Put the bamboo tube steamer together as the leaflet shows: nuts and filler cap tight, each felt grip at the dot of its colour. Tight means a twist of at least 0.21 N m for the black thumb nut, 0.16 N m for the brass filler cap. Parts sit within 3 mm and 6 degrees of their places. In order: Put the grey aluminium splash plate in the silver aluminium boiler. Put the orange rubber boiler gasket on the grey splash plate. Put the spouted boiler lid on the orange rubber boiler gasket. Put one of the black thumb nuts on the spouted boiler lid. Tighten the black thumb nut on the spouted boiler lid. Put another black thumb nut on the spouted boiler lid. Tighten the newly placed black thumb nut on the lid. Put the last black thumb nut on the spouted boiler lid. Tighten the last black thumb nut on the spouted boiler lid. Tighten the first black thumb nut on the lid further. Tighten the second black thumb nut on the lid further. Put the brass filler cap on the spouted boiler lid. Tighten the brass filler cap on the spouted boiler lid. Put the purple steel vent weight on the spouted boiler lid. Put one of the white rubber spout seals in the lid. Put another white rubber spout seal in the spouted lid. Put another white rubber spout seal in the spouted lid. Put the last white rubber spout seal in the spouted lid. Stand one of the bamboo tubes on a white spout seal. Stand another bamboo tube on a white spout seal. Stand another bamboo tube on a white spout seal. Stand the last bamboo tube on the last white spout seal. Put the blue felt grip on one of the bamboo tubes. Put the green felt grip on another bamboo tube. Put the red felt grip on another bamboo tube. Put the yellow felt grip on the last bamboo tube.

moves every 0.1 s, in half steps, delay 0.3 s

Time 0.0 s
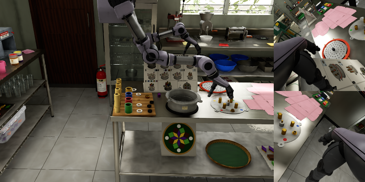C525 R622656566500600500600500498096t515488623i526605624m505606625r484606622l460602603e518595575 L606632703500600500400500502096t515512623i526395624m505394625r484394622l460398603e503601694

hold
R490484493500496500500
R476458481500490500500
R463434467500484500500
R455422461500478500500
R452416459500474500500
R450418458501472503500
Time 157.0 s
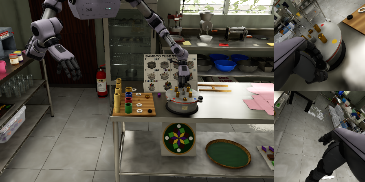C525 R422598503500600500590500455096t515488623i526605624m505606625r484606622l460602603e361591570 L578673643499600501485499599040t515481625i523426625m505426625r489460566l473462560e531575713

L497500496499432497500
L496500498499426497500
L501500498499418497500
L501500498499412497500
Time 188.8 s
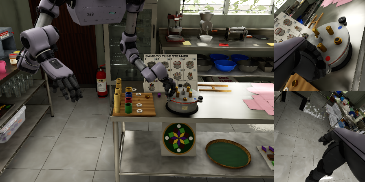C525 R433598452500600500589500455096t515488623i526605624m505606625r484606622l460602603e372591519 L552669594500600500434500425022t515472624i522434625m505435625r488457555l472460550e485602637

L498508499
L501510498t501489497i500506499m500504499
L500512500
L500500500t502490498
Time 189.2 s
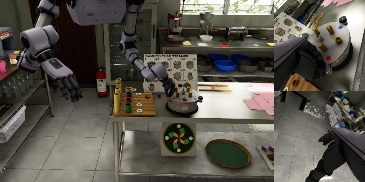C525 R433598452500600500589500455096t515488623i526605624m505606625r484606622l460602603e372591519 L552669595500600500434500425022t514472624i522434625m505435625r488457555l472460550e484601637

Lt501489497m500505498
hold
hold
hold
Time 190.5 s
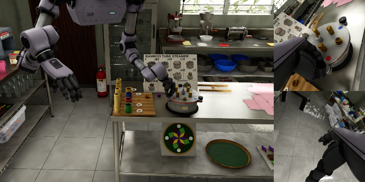C525 R433598452500600500589500455096t515488623i526605624m505606625r484606622l460602603e372591519 L552668595500600500434500425023t515472624i522434625m505435625r488457555l472460550e484602637

L500510500i500504499
L500510500
L500508500
Li500505499
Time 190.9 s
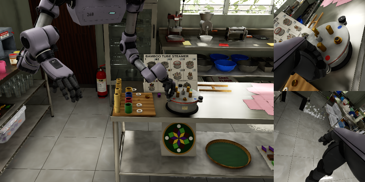C525 R433598452500600500589500455096t515488623i526605624m505606625r484606622l460602603e372591519 L552670594500600500434500425023t515473624i522434625m505435625r488457555l472460550e485602637

L500502500
hold
hold
L501500503499502502500
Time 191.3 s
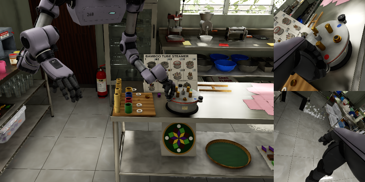C525 R433598452500600500589500455096t515488623i526605624m505606625r484606622l460602603e372591519 L552671594500600500434500425023t515473624i522434625m505435625r488457555l472460550e485602636

L501498503499510502500
L501500503500546500500t501493499i500504499
L501500503500584500500
L499500502500606500500
L501500503500610500500t499493498i500503499m500501499
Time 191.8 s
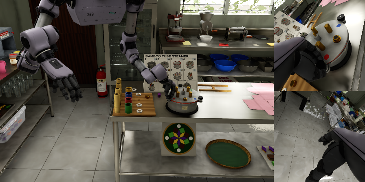C525 R433598452500600500589500455096t515488623i526605624m505606625r484606622l460602603e372591519 L552671594499600500429499430023t515473624i522435625m505435625r488457555l472460550e484601639

L501500503498612499500t499494498r500501501l500500501
L501500503498610499500m500501500
L501500503498612499500t499492498
L499498502499610502500t499488497i500505499m500503499
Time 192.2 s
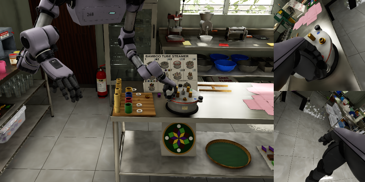C525 R433598452500600500589500455096t515488623i526605624m505606625r484606622l460602603e372591519 L552672595499600501401499487023t516473625i522435625m505436625r488457555l472460550e482595652

L501498503499602502500t499487497i500506499m500504499
L502500501497594501500i500507498m500505498
L502498501497590501500t500489497
L502498501500590500500t500490497r500499499l500500499
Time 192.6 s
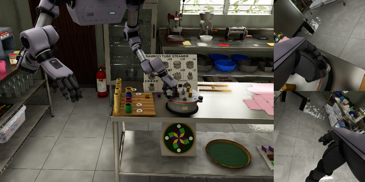C525 R433598452500600500589500455096t515488623i526605624m505606625r484606622l460602603e372591519 L552672595500600501426499567023t515472624i522434625m505435625r488458556l472460551e496584671

L502500501500588500500t500491498m500505499
L502500501501590503500i500506499
L502498501501596503500t500490498i500506499
L502498501501602503500
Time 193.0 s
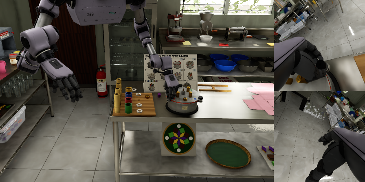C525 R433598452500600500589500455096t515488623i526605624m505606625r484606622l460602603e372591519 L552672595501600501481500598022t514472624i522434625m505435625r488457556l472460551e515577675

L502500501501606503500
L503500499501610503500t500493498m500504498
L502500501501612503500t500494499i500505499
L502500501501610503500t500495499m500503499
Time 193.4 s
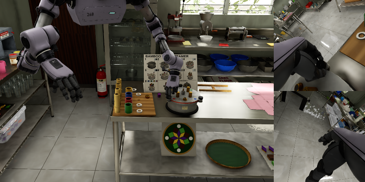C525 R433598452500600500589500455096t515488623i526605624m505606625r484606622l460602603e372591519 L552672595502600500548499588023t514472624i522434625m505435626r488457555l472460550e534575669

L500498500502610501500t500494499r500501501l500500501
L500498500502610501500i500504499
L500498500504610500500t500494499
L498498499504580500500t501495499
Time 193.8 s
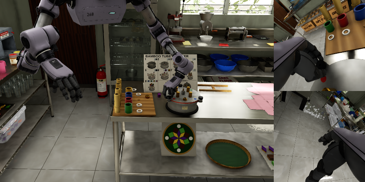C525 R433598452500600500589500455096t515488623i526605624m505606625r484606622l460602603e372591519 L552672595501600499593499537023t514472624i522434625m505435625r488457555l472460550e535584658

L498498499504534502500i500503499m500503499r500500501
Lm500501499l500500501
Ll500501501
Lt500495499i500502500r500501501
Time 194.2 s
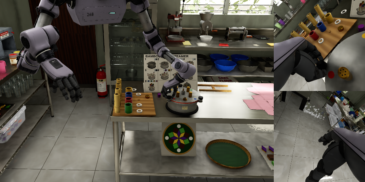C525 R433598452500600500589500455096t515488623i526605624m505606625r484606622l460602603e372591519 L552671595500600499595499467024t515473625i522434625m505435625r488458556l472460551e527596642

L500500500t500498500i500501500m500501500r500500501
L501502498501498498500t500501500i500500499m500500501r500500499l500499499
L499502497501496498500i500499500r500499499
L498500499500492500500t500501500m500499500r500500499
L500500500500462500500t500501500i500499500m500499499
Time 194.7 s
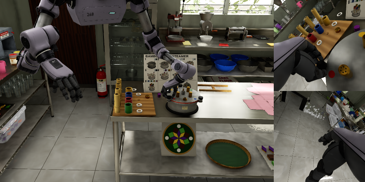C525 R433598452500600500589500455096t515488623i526605624m505606625r484606622l460602603e372591519 L552671595500600500593500464025t515474625i522434625m505435625r488458558l472461552e526597640

L502500501500422500500t500502500i500498500m500497500
L501500503500394500500t500505500i501494500m500493500r500501502l500501501
L501498503497386501500t500506500i501493500m500492500r500501505l500501504
L499498502497384501500t500504500r500502506l501502506
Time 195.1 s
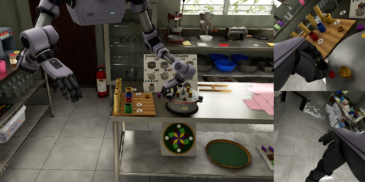C525 R433598452500600500589500455096t515488623i526605624m505606625r484606622l460602603e372591519 L552672594501600500598499483027t515476625i522433625m505434625r488458557l472460551e530593646

L500498500497386501500i500498500r500501506l500502506
L500500500497384501500r500501504
L499502502498386499500r500500503
L499502502498390499500l500500501
